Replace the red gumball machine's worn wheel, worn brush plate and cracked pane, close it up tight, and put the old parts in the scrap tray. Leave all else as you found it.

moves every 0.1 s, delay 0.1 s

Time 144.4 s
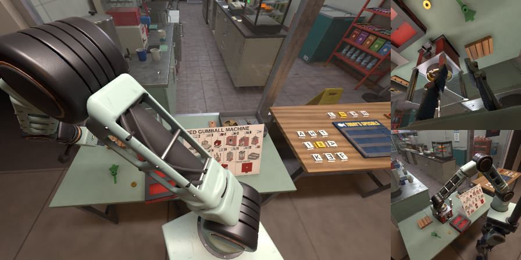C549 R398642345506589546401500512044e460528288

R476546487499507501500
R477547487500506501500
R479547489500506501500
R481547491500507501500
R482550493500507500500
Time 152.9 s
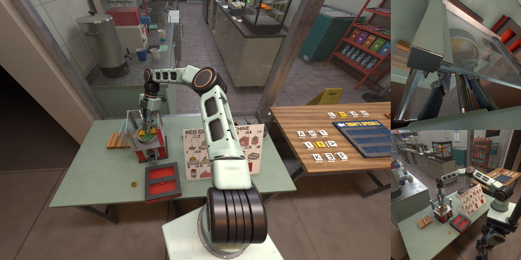C549 R431656386475589463583500445025e511570355

hold
R500500500500500500519
hold
hold
hold
hold
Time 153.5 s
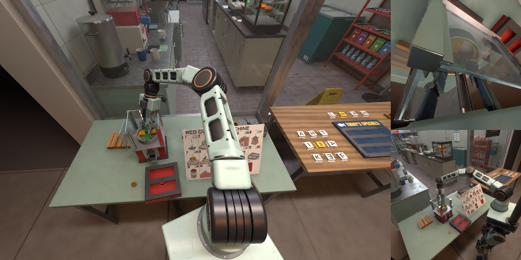C549 R431656386475589463583500445044e511570355

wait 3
R503489504
R505475507
R504460506
R501450502
R500445500
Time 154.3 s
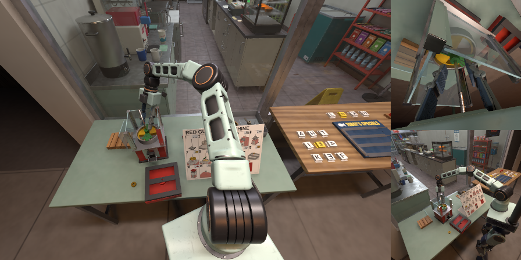C549 R433643388475589463583500444044e511563352

R500445500500499500500
R501444500503497500500e499477490
R500445499507495500482e499474488
R495451498510494499500
R486460497511493499500
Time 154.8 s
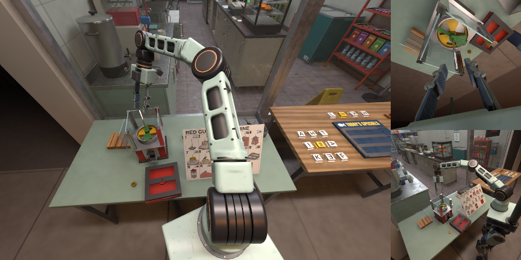C549 R433613388476592469586505449037e509549346

R469475494512491499500
R455489491514490498500
R447503489514490497500
R447513490514491497500
R453526496515491497500
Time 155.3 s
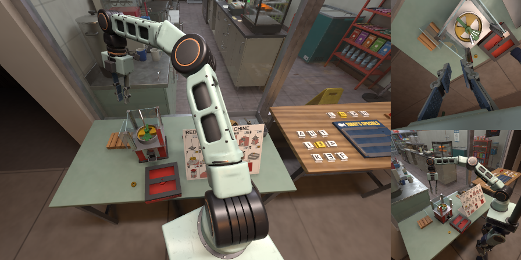C549 R413606384484598488593511466026e492545339

R459535502515490497500
R467543507515489497500
R474550512515489496500e477520500
R480553516514490495500
R483554519514491495500
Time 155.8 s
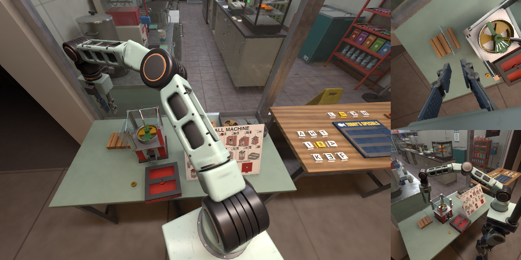C549 R394627387492599512599510488026e476555337

R486553519513491495500
R489550518512491495500
R492543516510493495500
R496534512508494496500
R499519507505497499500
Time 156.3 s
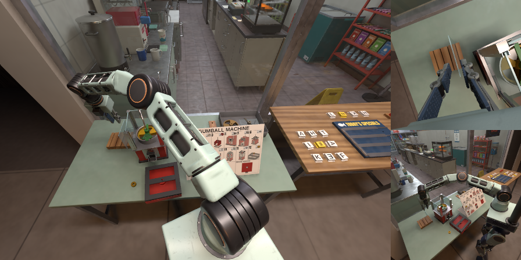C549 R388652395498595531600500505026e465568335

hold
hold
R500500501
hold
hold
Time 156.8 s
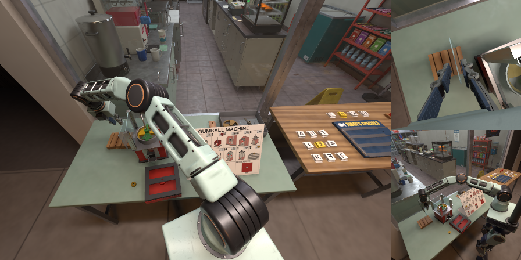C549 R387655397498594534600500506026e465568336

R500514503
R499527507
R499535510
R499534511
R500528509
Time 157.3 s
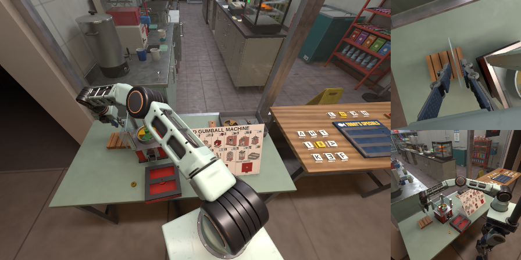C549 R387667400498594534600500506026e462579336

R500519507
R500509504
hold
hold
R500499500500500500474
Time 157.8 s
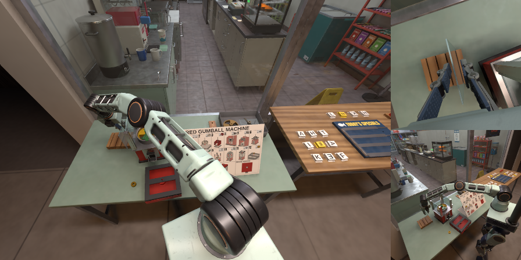C549 R387674402498594534600500506026e461583336

hold
hold
hold
hold
hold
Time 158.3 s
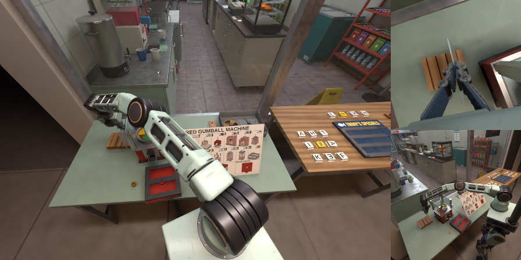C549 R387673402498594534600500506002e461583336

hold
hold
R500489500
R500478500
R500470500e503486502
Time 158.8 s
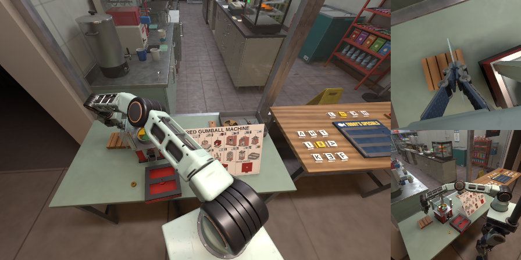C549 R387671402498594534600500506002e461580336

R500471500e503486501
R500483500e502492500
hold
R500500500
hold
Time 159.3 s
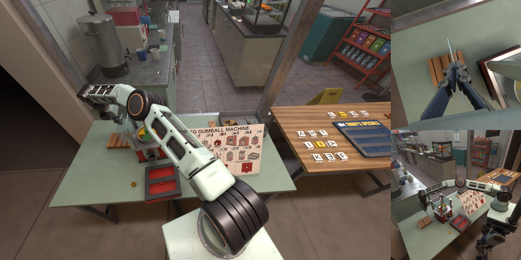C549 R387661402498594534600500506002e463576336

hold
hold
R500486493499504500500
R501470485499508501500
R502457479498511501500
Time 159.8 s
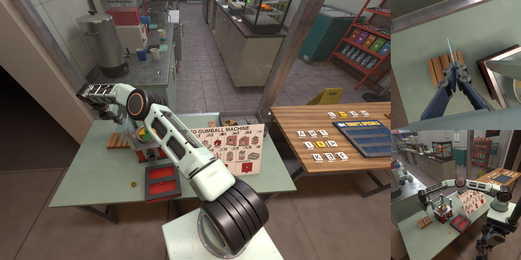C549 R387657400499594533600501502002e463571335

R504453476497514501500
R503450473496515501500
R504450471496515501500
R506451472497516501500
R509452473497517501500e505475490
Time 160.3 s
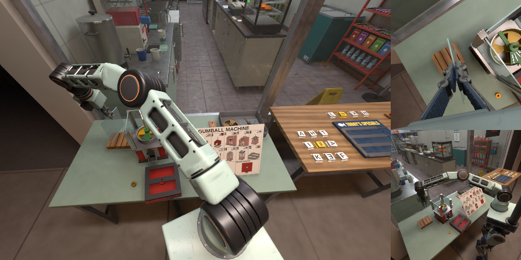C549 R389631386504596529597503476002e466554329

R511452473497518500500e505479490
R512452474497518500500
R513453475497519500500
R516455478497519500500
R521461481498519500500
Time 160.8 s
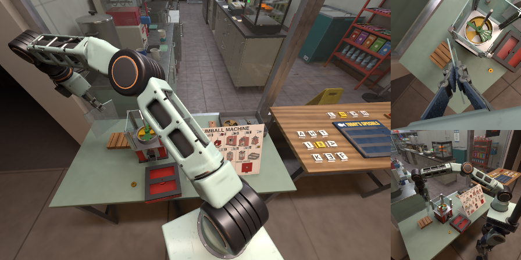C549 R395606373511597522584503445002e469542323

R526468483498519499500
R532475487499520499500
R535481491499519499500
R538486494499519499500
R538491495499519498500
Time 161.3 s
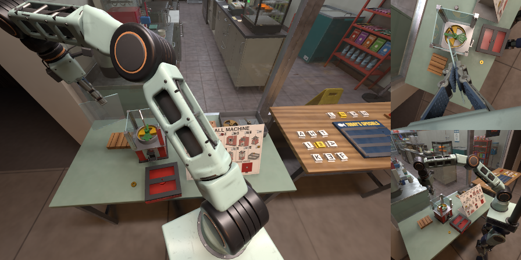C549 R409592365517597516562502422002e477532320

R539495497499519498500
R538499499499518498500
R539510503500518497500e522491501
R535522505500516497500
R525526506500511498500
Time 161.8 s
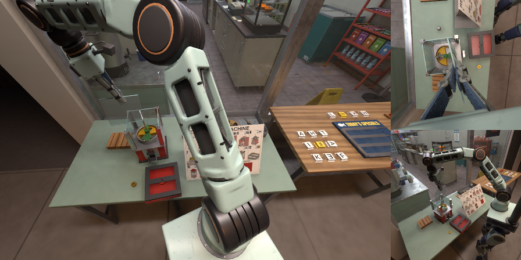C549 R431592365525596508529500404002e492523319

R515523504500506499500
R506513501
R502504500
hold
hold
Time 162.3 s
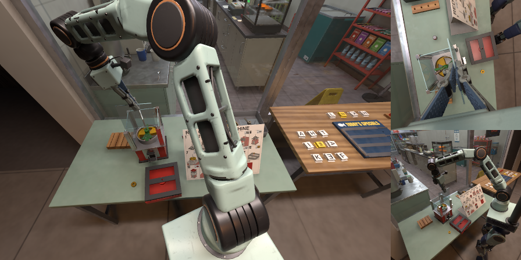C549 R437600366527596506521500402002e494523319

R499505500
R499510500499500501500
R500511500
R501508500
R502504500
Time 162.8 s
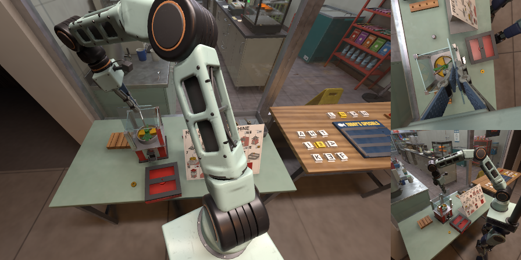C549 R437604366526596505521499402002e494523320

R504501501
R502501501500500498500
R497502500501500497500
R495504499501500496500
R496504499501500496500
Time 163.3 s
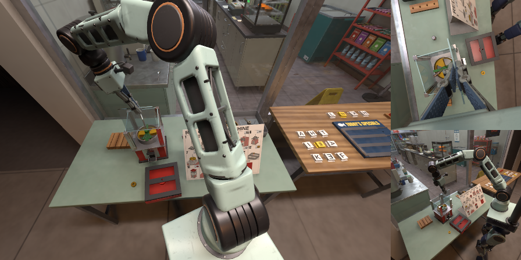C549 R437605366529596506521499402002e492525321

R496505500
R496505499500500498500
R498503499
hold
hold
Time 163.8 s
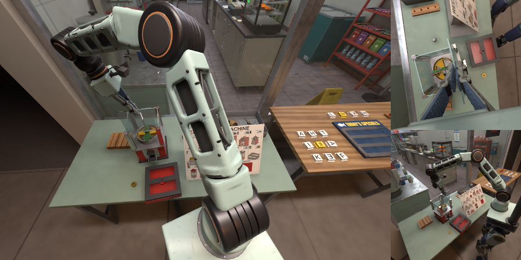C549 R435608366533594506521499402002e489527322

hold
hold
R500513500
R500527499
R500535500
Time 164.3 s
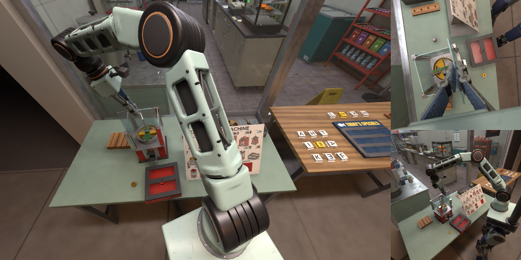C549 R435611366533594506521499402002e489528323

R500536500
R500536500
R500536501e497513511
R499534501e497513511
R500531500e496511509
